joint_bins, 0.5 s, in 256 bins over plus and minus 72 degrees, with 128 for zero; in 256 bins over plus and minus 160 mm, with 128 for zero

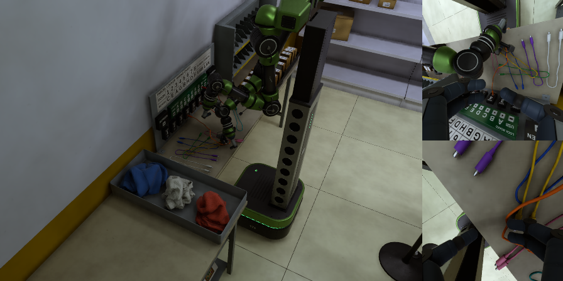R joints -65 23 46 40 -74 78, 228 247 30, 2 -3 -100, 90 -43 3, 44, tips 0 -31 129, 12 30 131, -12 30 131. L joints 38 -17 143 -1 -108 -137, 300 322 314, 10 -46 -88, 24 87 -43, 22, tips 0 20 129, 12 -19 130, -12 -19 131. Torso joints 760. Base. Camera -429 1687 1490, 35 -66 -67, -88 -48 1

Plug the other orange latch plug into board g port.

128 126 133 127 125 130 89 128 128 128 128 128 128 128 128 128 128 128 128 128 128 128 45 128 128 128 128 128 128 128 128 128 128 128 128 128
